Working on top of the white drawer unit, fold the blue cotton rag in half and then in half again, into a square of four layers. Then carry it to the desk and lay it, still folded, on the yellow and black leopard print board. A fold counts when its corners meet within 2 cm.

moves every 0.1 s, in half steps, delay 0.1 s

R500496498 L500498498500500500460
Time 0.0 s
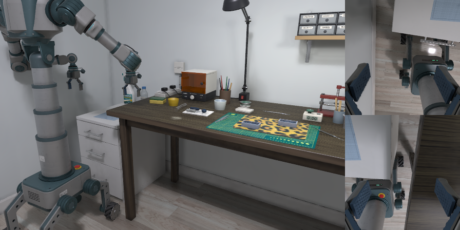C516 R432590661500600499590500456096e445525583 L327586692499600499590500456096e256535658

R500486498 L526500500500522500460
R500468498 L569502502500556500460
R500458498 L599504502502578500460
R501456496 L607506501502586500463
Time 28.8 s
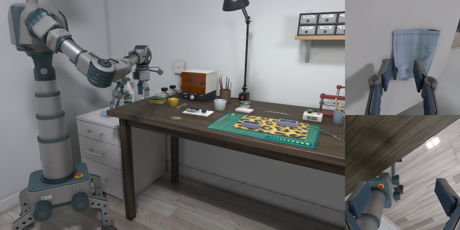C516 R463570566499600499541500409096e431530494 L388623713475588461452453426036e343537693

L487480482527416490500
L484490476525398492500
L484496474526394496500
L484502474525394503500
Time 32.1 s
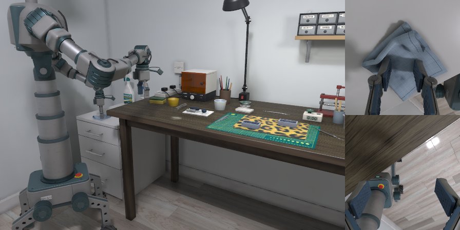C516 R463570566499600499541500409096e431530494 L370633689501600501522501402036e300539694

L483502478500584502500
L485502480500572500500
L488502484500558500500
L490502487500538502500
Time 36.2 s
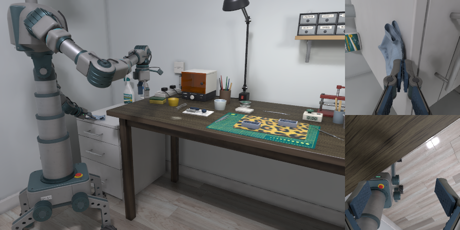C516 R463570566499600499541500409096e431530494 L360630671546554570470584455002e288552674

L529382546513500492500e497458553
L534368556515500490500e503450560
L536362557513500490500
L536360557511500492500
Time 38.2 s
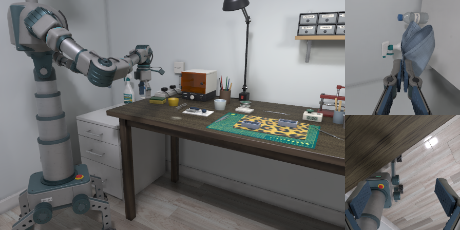C516 R466569560500600499541499409096e435530486 L379561689551538577480593468002e293522695

B505443501
B506438501
B506435501
B506433500
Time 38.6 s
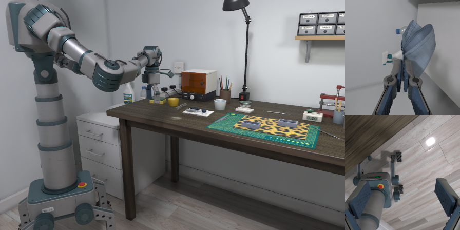C516 R478570537499600499541500409096e447530465 L391560666551537578480593469002e305523673

B505433500
B505435501
B505439501
B505445500
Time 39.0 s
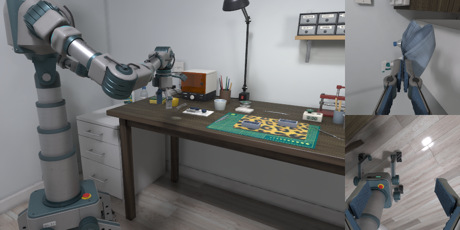C516 R492570512499600500541500409096e461530441 L405561641550537578480593469002e318522648

B504453500
B504461501
B503471501
B501482500
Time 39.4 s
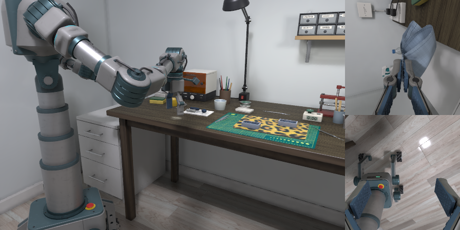C516 R503570494499600500541500409096e472530423 L415560622550537578480593469002e328521630

B501492499
B504496495
B511492488
B520485480
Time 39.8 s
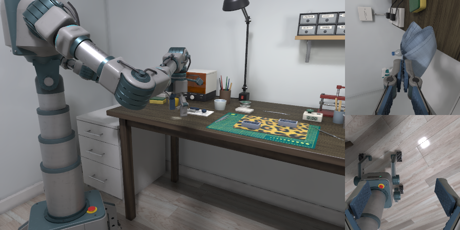C516 R505570489499600500541500409096e475530419 L418560618551537578480593469002e331520627

B529479472
B535473465
B541468458
B547464452
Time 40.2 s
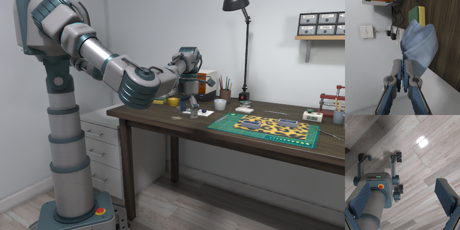C516 R517569478500600499533499406096e481530408 L441561613557538573477593470002e356522626

B551462448
B553461446
B554459444
B555458443
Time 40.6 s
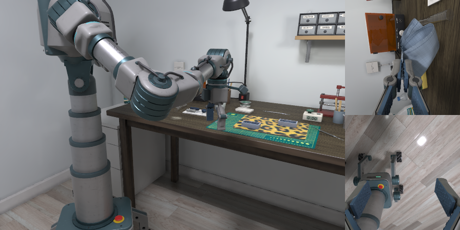C516 R539570449499600500519500402096e492530386 L484561594567538564473593474002e401522621

B553459444
B551461447
B547464451
B543468456
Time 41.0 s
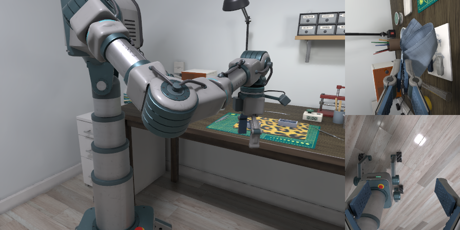C516 R556570415499600500502500400096e499530361 L526561568577538552469593479002e448522608

B537473462
B530478469
B522484477
B514490486
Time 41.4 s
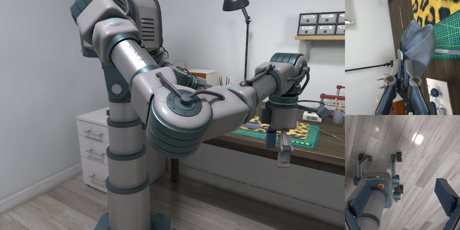C516 R565570390499600500491500400096e503530344 L553561545582538543467593483002e480521595

B506496494
hold
hold
hold
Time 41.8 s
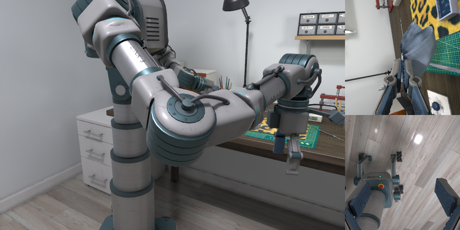C516 R566570384499600500488500401096e503530340 L558560540583537541466593484002e487521591

hold
hold
hold
hold
